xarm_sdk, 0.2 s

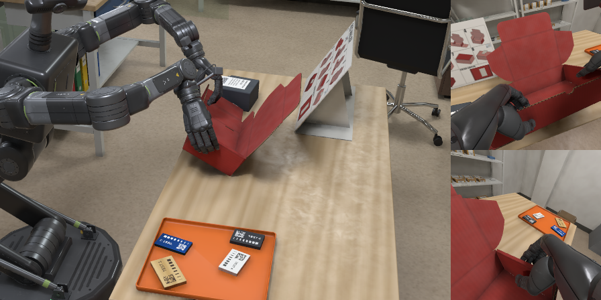R 614 -133 108, 36 10 -93, 26 -97 0, 25, tips 15 19 124, 20 59 127, 4 59 124, -12 67 122, -28 67 109. L 554 99 124, -11 -43 -90, -99 3 11, 18, tips 17 -28 124, 22 -62 125, 4 -61 125, -12 -59 120, -28 -61 110. Base. Camera 786 -1613 1017, -8 84 -53, 99 12 4
right.set_servo_cartesian([613.7, -133.2, 108.5, -179.9, -21.8, 15.1])
right.set_gripper_position(225)
right.move_thumb(14.8, 18.6, 123.9)
right.move_index(20.0, 58.5, 127.0)
right.move_middle(4.1, 59.5, 123.8)
right.move_ring(-12.4, 67.3, 121.5)
right.move_little(-27.7, 67.0, 109.4)
left.set_servo_cartesian([554.1, 99.5, 123.6, 172.7, -25.3, -88.5])
left.set_gripper_position(160)
left.move_thumb(16.8, -28.5, 124.3)
left.move_index(22.0, -61.9, 125.0)
left.move_middle(4.2, -61.1, 124.7)
left.move_ring(-11.9, -59.0, 119.9)
left.move_little(-27.5, -61.2, 109.6)
base.move(0.0, 0.0, 0.0)

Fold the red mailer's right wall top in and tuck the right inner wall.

right.set_servo_cartesian([600.3, -122.3, 111.9, -179.4, -21.5, 29.4])
right.set_gripper_position(321)
right.move_thumb(14.8, 19.4, 123.9)
right.move_index(20.9, 69.8, 126.3)
right.move_middle(4.1, 69.3, 125.1)
right.move_ring(-12.4, 70.5, 121.5)
right.move_little(-28.1, 71.5, 109.2)
left.set_servo_cartesian([584.9, 151.5, 131.6, 172.9, -28.9, -79.1])
left.set_gripper_position(170)
left.move_thumb(15.5, -29.8, 123.8)
left.move_index(21.9, -64.4, 125.5)
left.move_middle(4.3, -63.6, 124.9)
left.move_ring(-12.9, -63.8, 121.1)
left.move_little(-27.7, -67.0, 109.6)
base.move(0.1, -0.1, 0.0)
